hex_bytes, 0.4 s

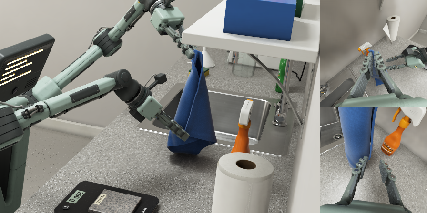R 96 586 1327, 71 65 27, 35 1 -94, 37. L 115 382 1417, 52 50 -69, -80 0 -60, 3. Camera 1623, 3 36 93, 100 -7 0

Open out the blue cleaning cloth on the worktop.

8DE804913800800800AEC800801801800800800FFF
